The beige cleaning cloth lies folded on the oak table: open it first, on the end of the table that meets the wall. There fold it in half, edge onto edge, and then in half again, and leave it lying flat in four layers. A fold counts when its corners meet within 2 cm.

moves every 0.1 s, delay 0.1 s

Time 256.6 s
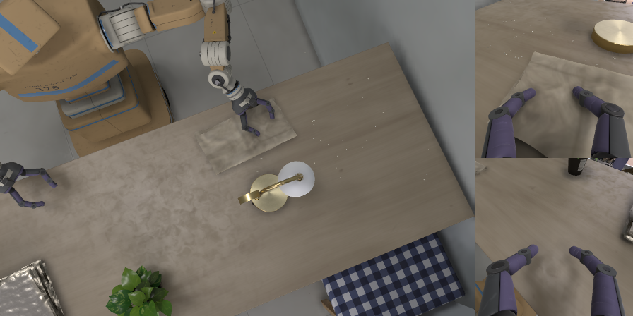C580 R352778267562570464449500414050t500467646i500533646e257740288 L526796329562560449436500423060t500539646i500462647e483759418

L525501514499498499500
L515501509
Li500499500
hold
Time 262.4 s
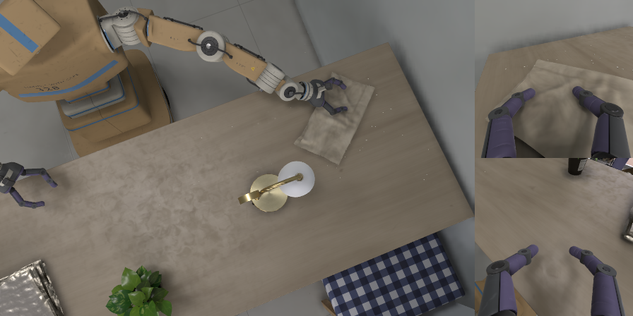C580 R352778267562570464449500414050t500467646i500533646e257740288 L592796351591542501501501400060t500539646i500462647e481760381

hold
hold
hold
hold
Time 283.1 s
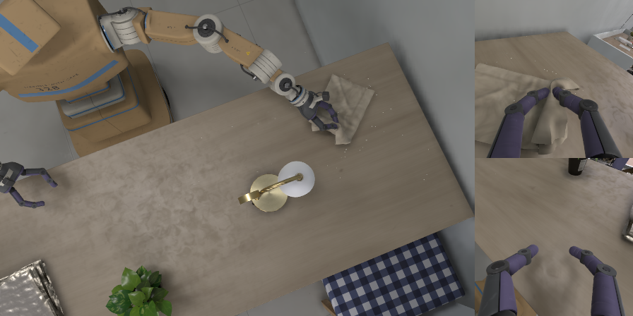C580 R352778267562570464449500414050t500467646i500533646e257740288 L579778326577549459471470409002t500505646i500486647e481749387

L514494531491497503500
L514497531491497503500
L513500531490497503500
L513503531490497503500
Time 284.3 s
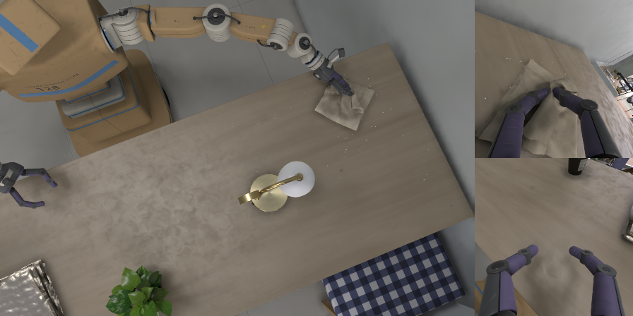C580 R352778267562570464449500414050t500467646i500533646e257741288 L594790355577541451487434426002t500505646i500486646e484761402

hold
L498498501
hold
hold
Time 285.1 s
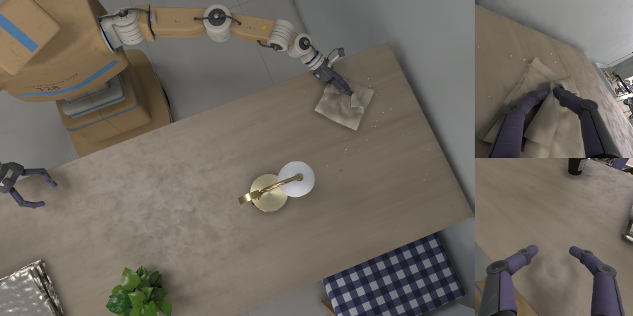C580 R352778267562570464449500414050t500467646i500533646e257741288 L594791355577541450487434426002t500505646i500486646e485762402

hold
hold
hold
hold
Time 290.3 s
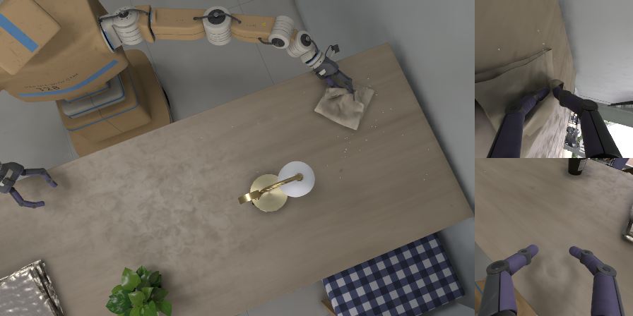C580 R352778267562570464449500414050t500467646i500533646e257741288 L594788355577541451536409480002t500505646i500486647e484761399

hold
hold
hold
hold
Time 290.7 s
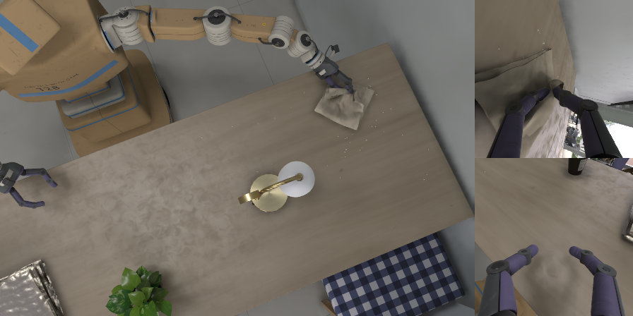C580 R352778267562570464449500414050t500467646i500533646e257741288 L594788355577541451536409480002t500505646i500486647e484761399

hold
hold
hold
hold
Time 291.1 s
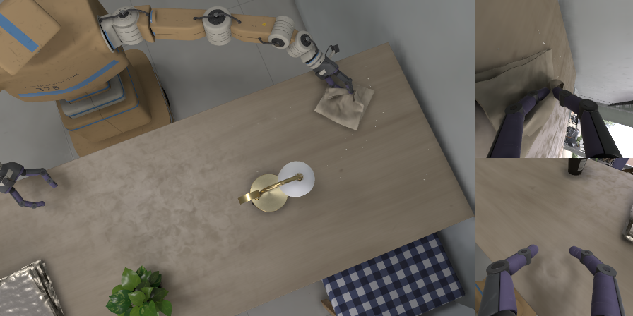C580 R352778267562570464449500414050t500467646i500533646e257741288 L594788355577541451536409480002t500505646i500486647e484761399

L498497502t500488494i500520492
L498496502t500498497i500510496
L498495503t500510499i500499499
L499495504500499500500t500515500i500494500
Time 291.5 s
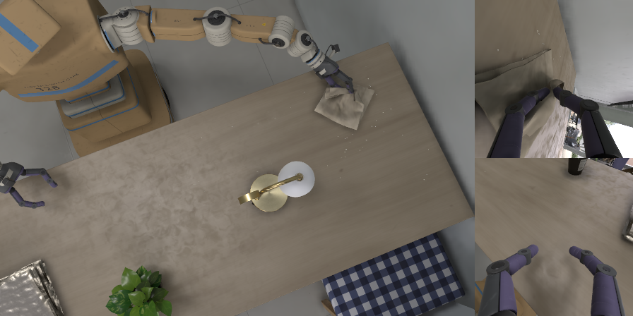C580 R352778267562570464449500414050t500467646i500533646e257741288 L594787356577541451536409480008t500511645i500487646e484760398

L502496511500496500500t500514501i500492501e500500502
L504496517500493500500t500507501e501501509
L505497523499491500500t500501500e501502510
L506496523499490499500i500499500
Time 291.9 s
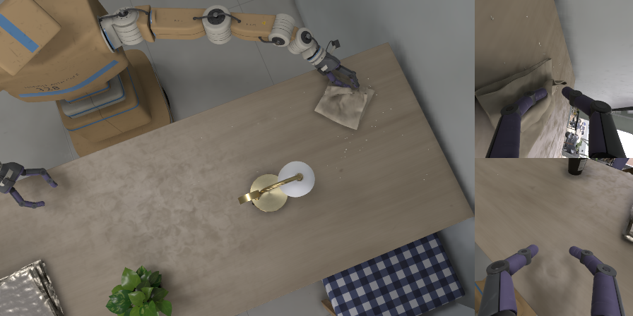C580 R352778267562570464449500414050t500467646i500533646e257741288 L597786361580541457538409484024t500521646i500480647e484760400

L505496522500490500500
L503494520502491500500
L499491515507495497500
L496489510513501495500
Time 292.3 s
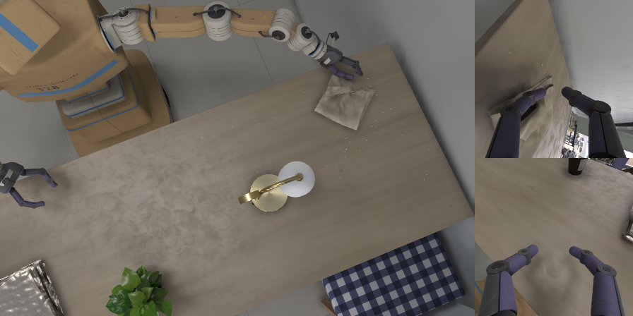C580 R352778267562570464449500414050t500467646i500533646e257740288 L599785370585541468538409484024t500521646i500480647e484760405

L494488507517504494500
L493486505518505494500
L492486504518505494500
L492486502518505494500
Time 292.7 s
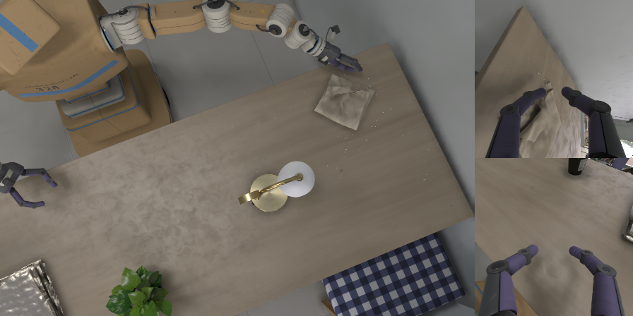C580 R352778267562570464449500414050t500467646i500533646e257741288 L597780372587541473529413459024t500521646i500480647e484759410

L491488500517506494500
L491489499517507495500
L492491498517507496500
L493492496517507496500
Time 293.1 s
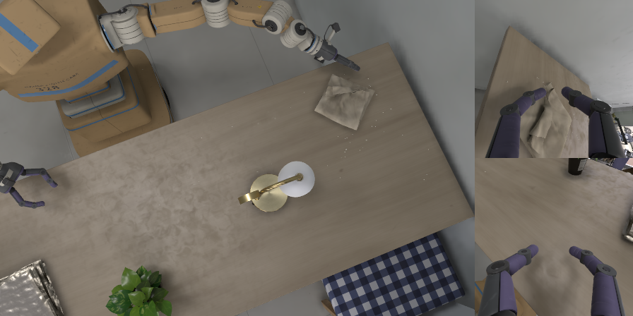C580 R352778267562570464449500414050t500467646i500533646e257740288 L594776371587542475518425437024t500521646i500480647e484759413

L492494495518508496500
L492494494518508496500
L492494494517508497500
L492494493517508497500
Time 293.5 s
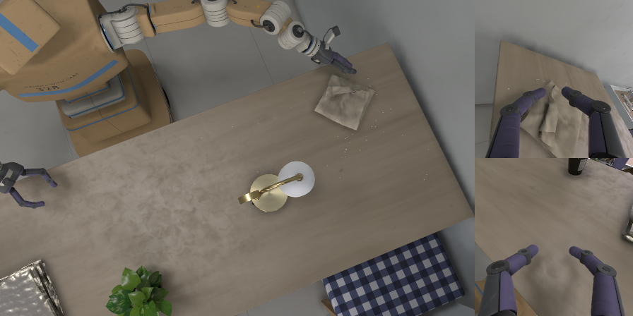C580 R352778267562570464449500414050t500467646i500533646e257740288 L591775369587543476506443418024t500521646i500480647e483758413

L492495493517508497500
L492494492518508496500
L492494493517508496500
L492495493517508497500
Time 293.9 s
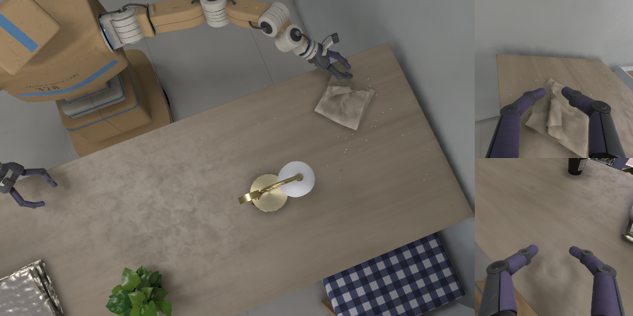C580 R352778267562570464449500414050t500467646i500533646e257740288 L589773366586545477493466406024t500521646i500480647e483756412

L492495493517508497500
L492494493517508496500
L492494493517508496500
L492495494516507497500
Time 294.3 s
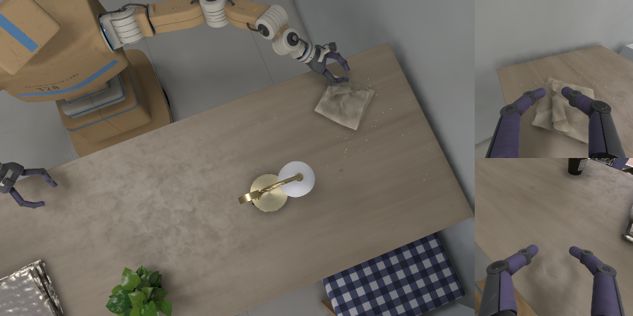C580 R352778267562570464449500414050t500467646i500533646e257740288 L586772362586546478481490402024t500521646i500480647e483754410

L494496496510504498500
L497497499
L499498501501500500500
L499498501
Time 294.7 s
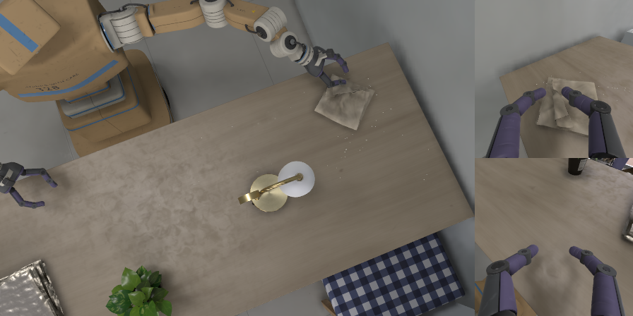C580 R352778267562570464449500414050t500467646i500533646e257740288 L585772361586547480477500403024t500521646i500480647e483753409

hold
hold
hold
hold
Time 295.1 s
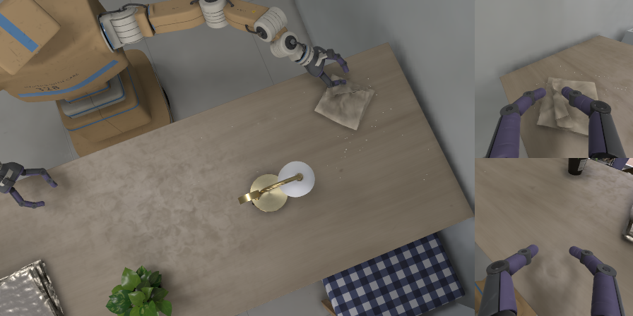C580 R352778267562570464449500414050t500467646i500533646e257740288 L585772361586547480477500403024t500521646i500480647e483753409

L499498501
hold
hold
hold
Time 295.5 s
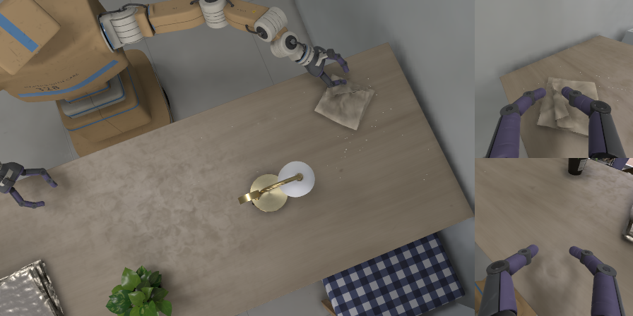C580 R352778267562570464449500414050t500467646i500533646e257740288 L585772361586547480477500403024t500521646i500480647e483753409

hold
hold
hold
hold
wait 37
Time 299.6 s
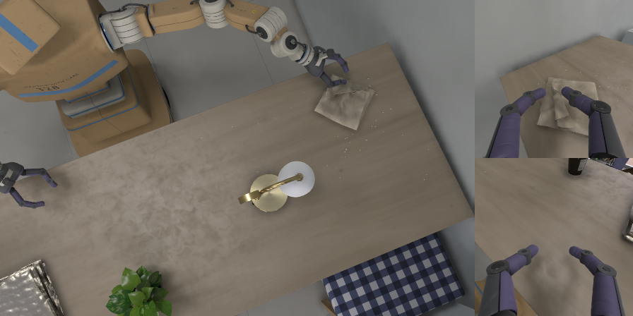C580 R352778267562570464449500414050t500467646i500533646e257740288 L585772361586547480477500403024t500521646i500480647e483753409

hold
hold
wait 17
L495505493506495500500t500512500i500489500
L492512486512491500500t500518500i500482500
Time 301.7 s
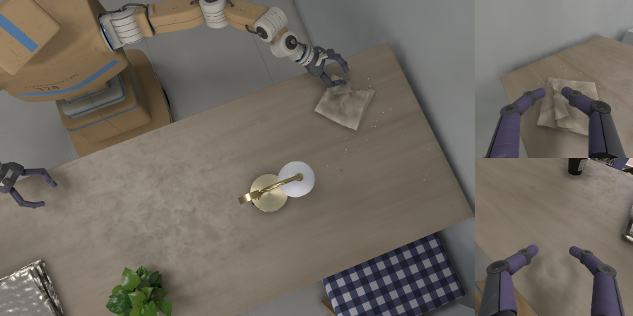C580 R352778267562570464449500414050t500467646i500533646e257740288 L584774360587548486481505402036t500527646i500474647e483753407

L490515482515488500500
L491516483516487500500
L492516484515488499500
L492516487513490500500i500499500e483505433
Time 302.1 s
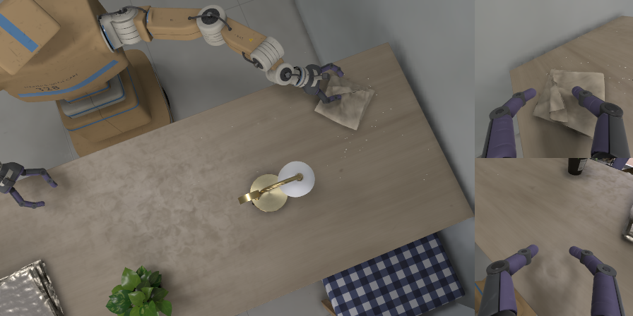C580 R352778267562570464449500414050t500467646i500533646e257740288 L582780354587548508496524403059t500538646i500462647e481750387

L493517494508493500500
L495517499
L498517506501499500500
L500514509
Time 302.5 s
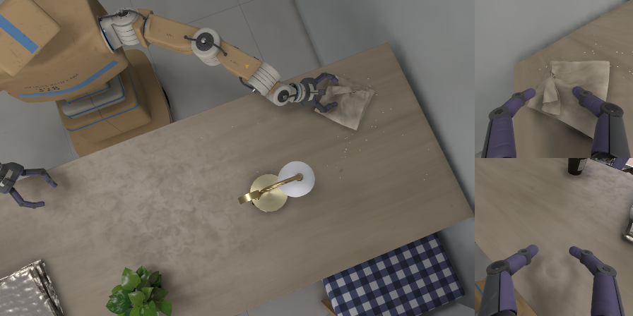C580 R352778267562570464449500414050t500467646i500533646e257740288 L581788353587547517502531405059t500538646i500462647e479754378

L501508513
L502502516
L503498518
L504498519
